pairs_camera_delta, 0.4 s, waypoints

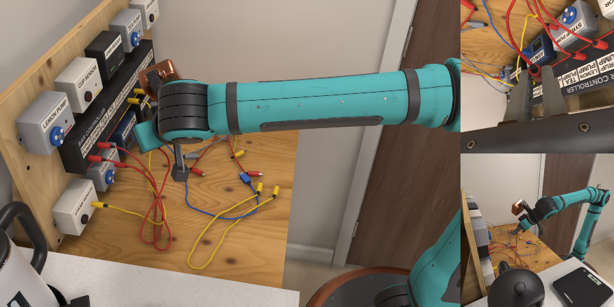R -151 -27 853, -38 16 91, -84 36 -41, 12. Camera 738, -1 -76 -65

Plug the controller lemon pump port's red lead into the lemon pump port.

position x=-51 y=-24 z=-56 rotation rx=-0.1 ry=-24.5 rz=-20.5 grip=-12
